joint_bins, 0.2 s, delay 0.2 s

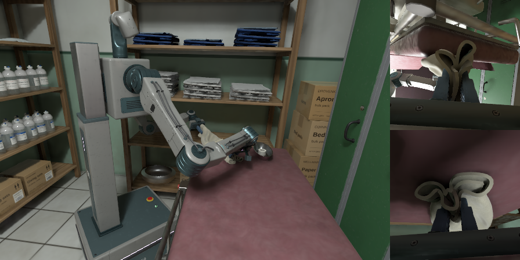R joints -5 56 102 90 -75 114, 472 -413 700, 20 59 -78, -95 32 0, 15. L joints 25 -8 74 64 -100 96, 584 -30 700, -16 -93 -34, 99 -17 0, 15. Torso joints 596. Camera -334 -1102 1199, 58 74 -33, 79 -61 2

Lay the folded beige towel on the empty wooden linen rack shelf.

142 126 137 132 112 140 18 131 131 125 135 125 127 20 128
